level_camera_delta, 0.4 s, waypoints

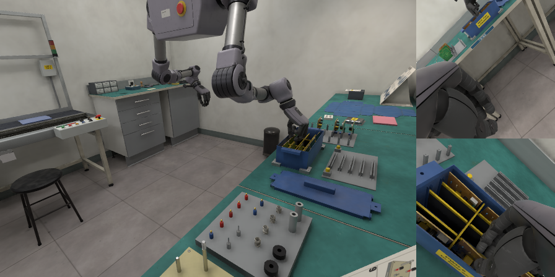R 357 345 852, -16 98 11, 82 19 -53, 7, tips 15 35 124, 21 57 125, 5 58 125, -11 40 66, -27 38 59. L -47 305 1458, 10 99 -3, -69 9 72, 8, tips 15 -35 124, 21 -58 125, 5 -58 125, -11 -40 66, -27 -38 59. Base. Camera 427, -2 36 93, 100 6 0

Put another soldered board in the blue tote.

R500500500500500500493t500505500i500495500m500495500r500500499l500500500 L500500500500500500501t500500500i500500500m500500500r500500500l499500500 B500500500
